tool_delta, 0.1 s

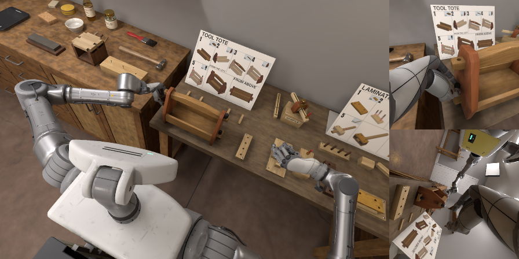R 409 720 408, -20 27 94, -98 -9 -19, 18, tips 15 27 134, 16 74 135, 7 47 80, -11 43 71. L -56 868 711, 50 83 -25, -44 0 -90, 4, tips 16 -36 134, 17 -64 135, 7 -48 67, -11 -46 60. Base. Camera 1815, 9 84 54, 99 -10 0

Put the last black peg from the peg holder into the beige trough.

R500500500500500500499t500500500i500500500m500500500r500500499 L500500502500500500496t501489497i502511496m500500500r500501501 B500500500
